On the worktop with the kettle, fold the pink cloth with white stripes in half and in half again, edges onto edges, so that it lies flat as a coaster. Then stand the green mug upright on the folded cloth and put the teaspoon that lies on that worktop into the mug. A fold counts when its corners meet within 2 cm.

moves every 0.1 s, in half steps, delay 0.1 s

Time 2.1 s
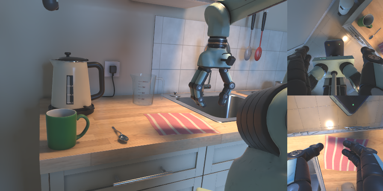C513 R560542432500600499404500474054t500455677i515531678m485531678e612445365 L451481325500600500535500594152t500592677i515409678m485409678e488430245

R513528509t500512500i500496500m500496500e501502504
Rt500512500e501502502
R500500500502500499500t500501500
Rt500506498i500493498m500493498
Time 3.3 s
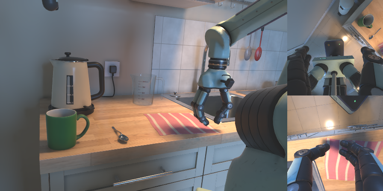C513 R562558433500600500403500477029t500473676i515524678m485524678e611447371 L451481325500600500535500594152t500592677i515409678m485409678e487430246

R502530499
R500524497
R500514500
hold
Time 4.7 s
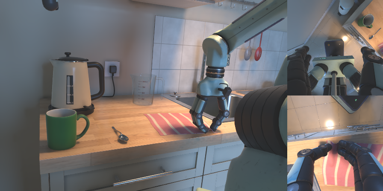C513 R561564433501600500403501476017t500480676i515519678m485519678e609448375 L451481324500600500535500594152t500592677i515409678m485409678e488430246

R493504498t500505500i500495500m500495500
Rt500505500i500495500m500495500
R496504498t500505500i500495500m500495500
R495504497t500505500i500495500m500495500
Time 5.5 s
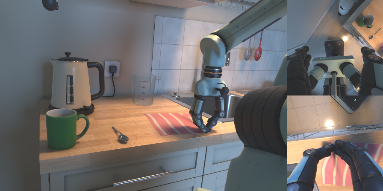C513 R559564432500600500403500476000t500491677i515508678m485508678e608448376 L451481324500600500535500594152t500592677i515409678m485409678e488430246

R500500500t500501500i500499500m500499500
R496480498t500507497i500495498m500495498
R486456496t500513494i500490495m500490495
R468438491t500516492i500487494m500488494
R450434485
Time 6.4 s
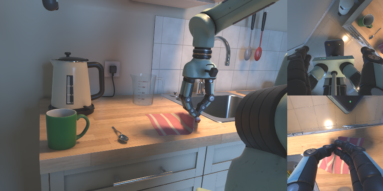C513 R545549429500600500403500476000t500492676i515506678m485506678e604443373 L451481325500600500535500594152t500592677i515409678m485409678e487430246

R426536479
R440556483
R462558490
R482548494e447490509
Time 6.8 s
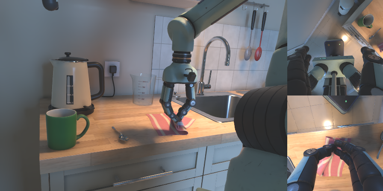C513 R529555425501600500403501476000t500492676i515506678m485506678e587438377 L451481325500600500535500594152t500592677i515409678m485409678e488430246

R496528498e480498507
Re500500503
hold
R500500500501500502500
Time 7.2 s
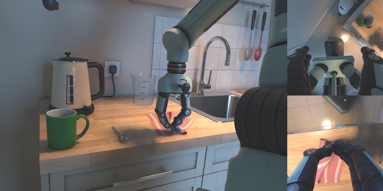C513 R527562424501600500403500476000t500492676i515506678m485506678e579437379 L451481325500600500535500594152t500592677i515409678m485409678e488430246

hold
R500500500
Rt500514493m500489495
Rt500505496i500498497m500498497
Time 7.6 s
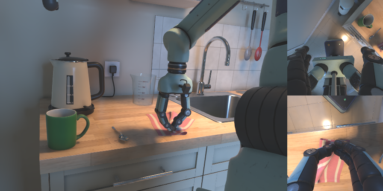C513 R527562424500600500403500476000t500492676i515506678m485506678e580437378 L451481325500600500535500594152t500592677i515409678m485409678e487430246

Rt500490500i500512500m500512500
Rt500480500i500521500m500520500
Rt500478501i500522501m500522501
Rt500486501i500514501m500514501
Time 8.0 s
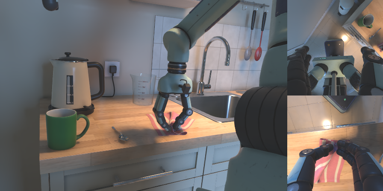C513 R527562424500600500403500476017t500479676i515519678m485519678e580437378 L451481325500600500535500594152t500592677i515409678m485409678e487430246

Rt500495500i500505500m500505500
hold
Rt500501500
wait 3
R501494502
R505476509
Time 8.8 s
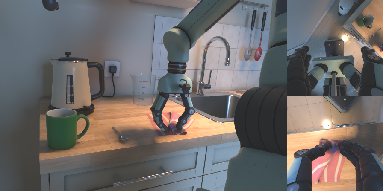C513 R527562424500600500403500476034t500471676i515528678m485527678e580437378 L451481325500600500535500594152t500592677i515409678m485409678e487430246

R513458521
R521448537
R529448552
R537464571
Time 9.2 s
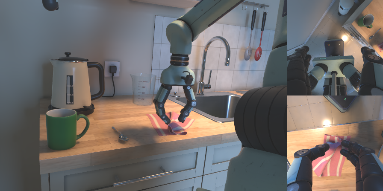C513 R529554428500600500403500476034t500471676i515528678m485527678e586438378 L451481325500600500535500594152t500592677i515409678m485409678e487430246

R542480583e489506518
R543488587e496516532
R542492585e518532542
R541494581
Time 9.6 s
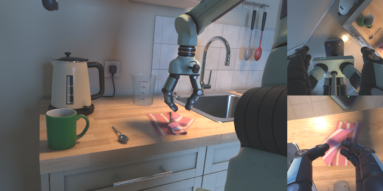C513 R538548444500600500403500476034t500471676i515528678m485527678e587440381 L451481325500600500535500594152t500592677i515409678m485409678e487430245

R538496575
R530494559
R522496541
R513498521
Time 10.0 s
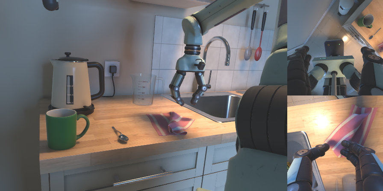C513 R546547460499600499403499476034t500471676i515528678m485527678e592448390 L451481325500600500535500594152t500592677i515409678m485409678e488430245

R504500507
hold
hold
hold
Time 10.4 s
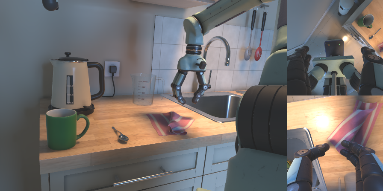C513 R547547463500600500403500476034t500471676i515528678m485527678e592449391 L451481325500600500535500594152t500592677i515409678m485409678e488430246

R502518499
R505538496500498500500
R506554495500496500500
R505556493
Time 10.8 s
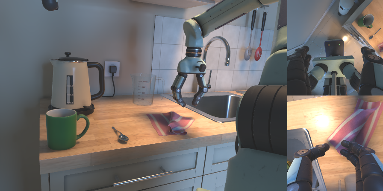C513 R548551463500600500403500475034t500471676i515528678m485527678e593451393 L451481325500600500535500594152t500592677i515409678m485409678e488430246

R502546496500498500500
R500536497
R500530500
R502528499
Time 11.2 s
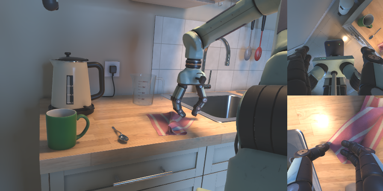C513 R548561462500600500403500474034t500471676i515528678m485527678e596455396 L451481325500600500535500594152t500592677i515409678m485409678e488430246

R500516500
hold
R500506500
Ri500500501
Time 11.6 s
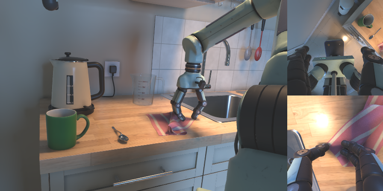C513 R548564462500600500403500474033t500471676i515527678m485527678e597457398 L451481324500600500535500594152t500592677i515409678m485409678e488430246

Rm500501501
R499506498t500503501i500498501m500498501
R499504498t500504500i500496500m500496500
R496504498t500505500i500495500m500496500
Rt500505500i500495500m500495500
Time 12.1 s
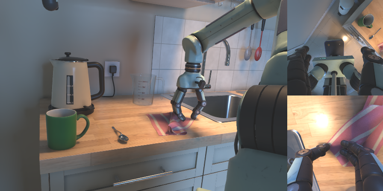C513 R548564462500600500403500474029t500474677i515525678m485525678e597457397 L451481324500600500535500594152t500592677i515409678m485409678e487430246

R496504498t500505500i500495500m500495500
R496504498t500504500i500495500m500496500
R493504498t500504500i500495500m500495500
Rt500504500i500495500m500496500
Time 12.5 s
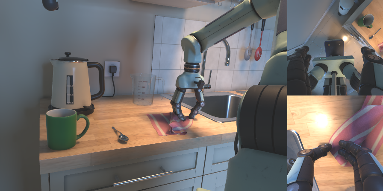C513 R547564461500600500403500474018t500479676i515519678m485519678e596457398 L451481325500600500535500594152t500592677i515409678m485409678e487430246

R496504498t500504500i500496500m500496500
R496504498t500504500i500496500m500496500
R496504498t500504500i500496500m500496500
R496504498i500496501m500496501
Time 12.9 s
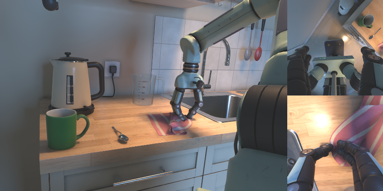C513 R546564461500600500403500474007t500484676i515514678m485514678e596457398 L451481325500600500535500594152t500592677i515409678m485409678e487430246

R496504498t500503501i500496501m500496501
R496504498t500503501i500496500m500496500
R496504498t500504501i500495500m500495500
Rt500504500i500495500m500495500
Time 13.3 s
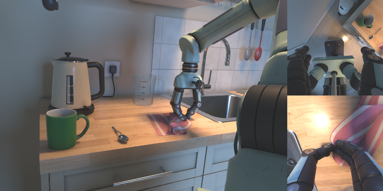C513 R545564461500600500403500474000t500488676i515509678m485510678e595457398 L451481324500600500535500594152t500592677i515409678m485409678e488430246

Rt500504500i500495500m500495500
Rt500502500i500496500m500495500
R497492500500502500500t500506498i500496498m500495498
R493470501500506500500t500512495i500492496m500490496
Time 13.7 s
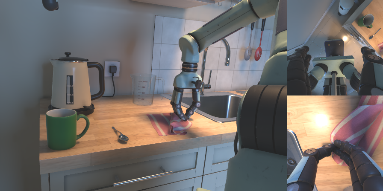C513 R545564461500600500403500474000t500490677i515504678m485507679e595457398 L451481324500600500535500594152t500592677i515409678m485409678e487430246

R484448503500514500500t500517492i500489494m500487493
R476436502500526500500i500490495
R466442503500536500500m500487494
R454450505500540500500t500514493
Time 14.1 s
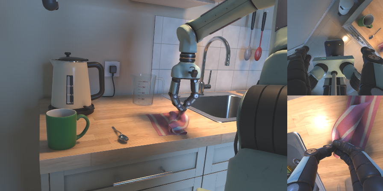C513 R541553461500600501401500488000t500493676i515501677m485507679e592452395 L451481325500600500535500594152t500592677i515409678m485409678e488430246

R447462506500540500500
R441472506500540500500
R440486507500538500500
R440500507500538500500
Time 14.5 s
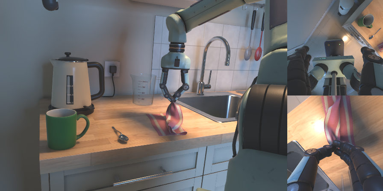C513 R529546462500600500401500517000t500493676i515501677m485507679e585451396 L451481325500600500535500594152t500592677i515409678m485409678e488430246

R441514506500538500500
R447526506500538500500
R454538505501538502500e476524531
R461548504501540502500e479524528
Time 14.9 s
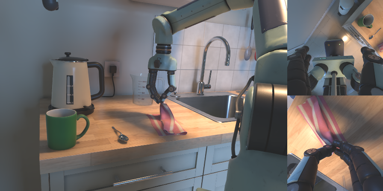C513 R518549464501600500410501544000t500493676i515501677m485507679e579455404 L451481325500600500535500594152t500592677i515409678m485409678e488430246

R473550502501534502500
R483550502501524502500
R493538501501514502500
R497518500
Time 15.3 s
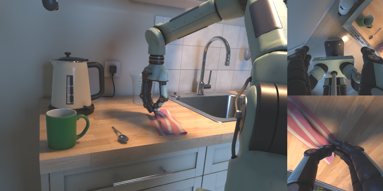C513 R513560464500600500422500562000t500493676i515501677m485507679e576461409 L451481325500600500535500594152t500592677i515409678m485409678e488430246

R502504499500502500500
hold
hold
hold
hold
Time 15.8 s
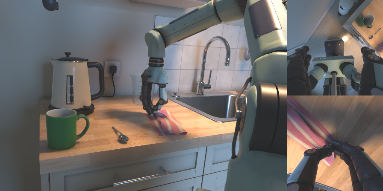C513 R513561464500600500423500564000t500493676i515501677m485507679e576462410 L451481325500600500535500594152t500592677i515409678m485409678e488430246

R503498497t500512494i500493497m500488495
R505498496t500501497i500504499m500499497
R506498495t500483500i500515500m500516499
R508500493t500475501i500530502m500525500
R508500493t500476502m500524501
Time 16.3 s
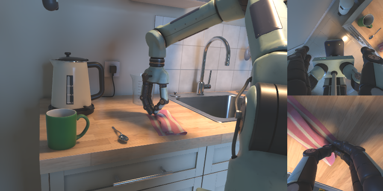C513 R513561464500600500423500564000t500490675i515505676m485509677e577461409 L451481325500600500535500594152t500592677i515409678m485409678e487430246

R508500493t500486501
R506498492m500505500
R506498492i500503500
R508498493
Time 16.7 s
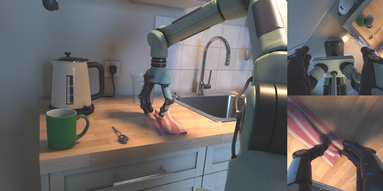C513 R515561462500600500423500564043t500467677i515531678m485533678e578460408 L451481325500600500535500594152t500592677i515409678m485409678e487430246

R509500495
hold
hold
hold
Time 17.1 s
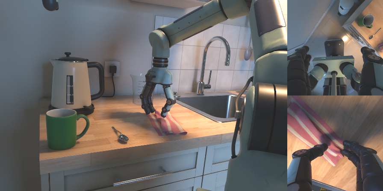C513 R516561461500600500423500564044t500466677i515533678m485533678e579459407 L451481325500600500535500594152t500592677i515409678m485409678e487430246

R505486503500486500500t500502499i500498499m500498499
R509476508500474500500t500505499i500496499m500496499
R509478508500468500500t500501500i500498500m500499500
R508490506500466500500t500503500i500497500m500497500
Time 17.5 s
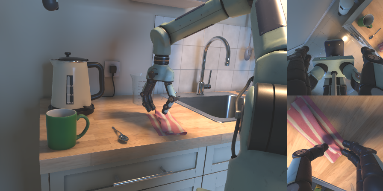C513 R517558462500600500417500556041t500468676i515531678m485531678e580458406 L451481325500600500535500594152t500592677i515409678m485409678e487430246

R507498508500466500500t500499500i500501500m500501500
R507500508500468500500t500499500
R508500506500468500500i500501500m500501500
R508504506500468500500
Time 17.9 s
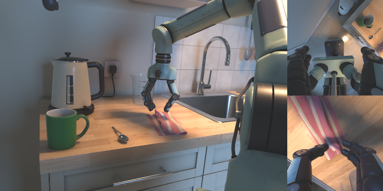C513 R519557464500600500405500532039t500469676i515530678m485531678e581459407 L451481325500600500535500594152t500592677i515409678m485409678e487430246

R508510506500472500500
R505516506500478500500
R504524505500488500500
R501528502e498510510
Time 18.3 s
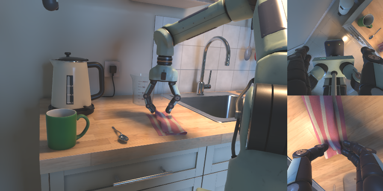C513 R521560465500600500401500513040t500468676i515531678m485531678e583461408 L451481325500600500535500594152t500592677i515409678m485409678e487430246

R500520500
R499506498
hold
hold
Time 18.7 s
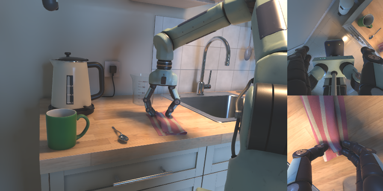C513 R521563465500600500401500513040t500468676i515531678m485531678e582463409 L451481325500600500535500594152t500592677i515409678m485409678e487430246

hold
R498500501t500503500i500497500m500497500
R496500501t500504500i500495500m500496500
R493500501t500504500m500496500
R493500501t500504500i500495500m500496500
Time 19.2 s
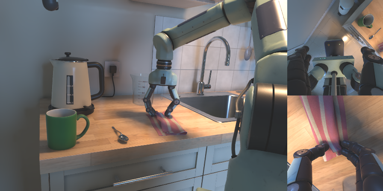C513 R520563465500600500401500513034t500471676i515527678m485528678e582463409 L451481325500600500535500594152t500592677i515409678m485409678e487430246

R494500500t500504500i500496500m500496500
R494500500t500504500i500496500m500496500
R494500500t500504500i500496500m500496500
R493500501t500504500i500496500m500496500
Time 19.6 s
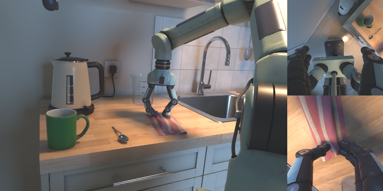C513 R519563465500600500401500513025t500476676i515523678m485524678e582463410 L451481325500600500535500594152t500592677i515409678m485409678e487430246

R493500501t500504500i500496500m500496500
R493498501t500504500i500496500m500496500
R494498500t500504500i500496500m500496500
R494500500t500504500i500496500m500496500
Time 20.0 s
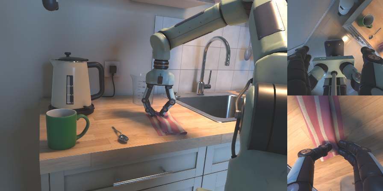C513 R517563466500600500401500513016t500481676i515518678m485519678e581464411 L451481325500600500535500594152t500592677i515409678m485409678e487430246

Rt500504500i500496500m500496500
R498498501t500504500i500495500m500496500
R493492501t500504500m500496500
R484486503t500504500i500495500m500496500
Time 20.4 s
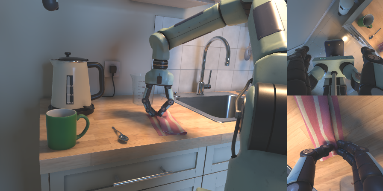C513 R517563466500600500401500513006t500485676i515513678m485515678e580464411 L451481325500600500535500594152t500592677i515409678m485409678e487430246

R480488504t500504500i500495500m500496500
R478496505t500504500i500495500m500496500
R477504504t500504500i500495500m500496500
R479506503t500504500i500495500m500495500
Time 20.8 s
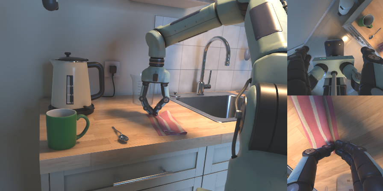C513 R512561467500600500401500513000t500490676i515508678m485510678e578465412 L451481325500600500535500594152t500592677i515409678m485409678e487430246

R487504500t500504500i500495500m500495500
Rt500504500m500495500
Rt500501500i500498499m500499500
Rt500506497i500494497m500495498
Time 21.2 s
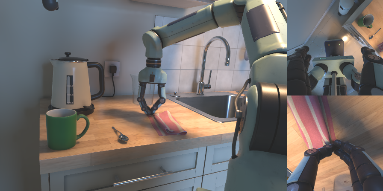C513 R510562467500600500401500513000t500492677i515505679m485506679e576466414 L451481325500600500535500594152t500592677i515409678m485409678e487430246

R500500500t500511495i500490496m500492496
R497500500t500508496i500493497m500495497
R493500501t500495499i500506499m500507499
R491502502t500483500i500518500m500514500
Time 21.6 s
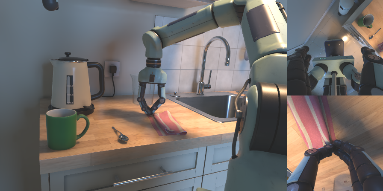C513 R510562467500600500401500513000t500493676i515504678m485505678e576466414 L451481325500600500535500594152t500592677i515409678m485409678e487430246

R490502501t500477501i500524501m500522501
R490500501t500480501i500520501m500520501
R489500502t500489500
R489500502m500506500
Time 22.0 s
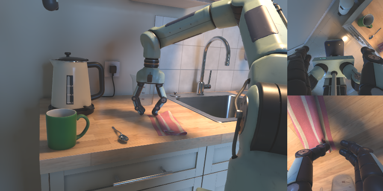C513 R508562467500600500401500513033t500471677i515526679m485526678e575467415 L451481325500600500535500594152t500592677i515409678m485409678e487430246

R489500502
R485500497
R478500496
R471498494
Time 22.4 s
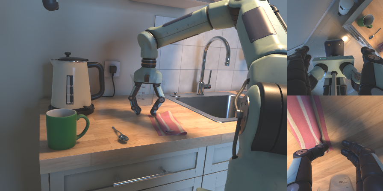C513 R505563467500600500401500513038t500469676i515529679m485530678e573468416 L451481325500600500535500594152t500592677i515409678m485409678e487430246

R468496493
R475486495
R483472496
R500460494
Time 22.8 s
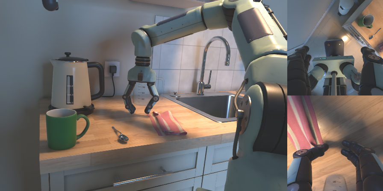C513 R499561466500600500401500513038t500469676i515529679m485530678e570469417 L451481325500600500535500594152t500592677i515409678m485409678e487430246

R523456493
R539458493
R539466493
R526478496
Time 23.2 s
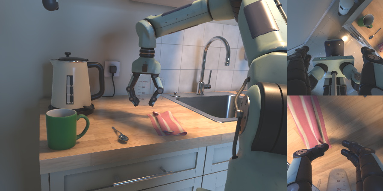C513 R504552465500600500401499513038t500469676i515529679m485530678e572463412 L451481325500600500535500594152t500592677i515409678m485409678e487430246

hold
R503500500499500498500
hold
R500500500
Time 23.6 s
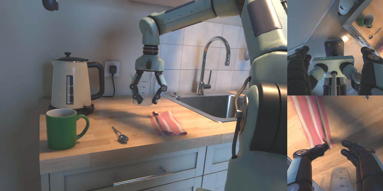C513 R506550465500600500401500513038t500469676i515529679m485530678e574461410 L451481325500600500535500594152t500592677i515409678m485409678e487430246

R502500496500498500500t500499500i500502499m500501500
R510502478500492500500
R522506455500484500500i500501500
R535508430500474500500e529454451
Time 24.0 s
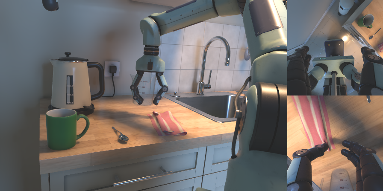C513 R508551462500600500400500509040t500468676i515530678m485530678e575460409 L451481325500600500535500594152t500592677i515409678m485409678e487430246

R542510417500470500500e527444437
R540510415500470500500e511436427
R537510420500470500500e488430418
R534510429497472500500e467430415
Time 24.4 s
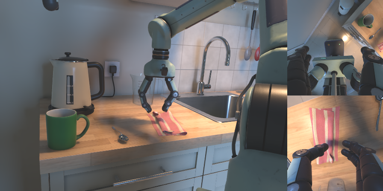C513 R516553445500600501401500488040t500468676i515530678m485530678e580449397 L451481325500600500535500594152t500592677i515409678m485409678e487430246

R531508439497478500500e454438419
R527506445498480501500e448446421
R525510449500482500500
R520522459499484498500
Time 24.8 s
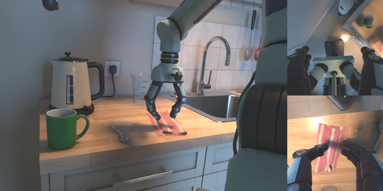C513 R522555432500600501404500471040t500468676i515530678m485531678e571435379 L451481325500600500535500594152t500592677i515409678m485409678e487430246

R515534471499490498500
R508540488498494501500
R503534497
R500518500
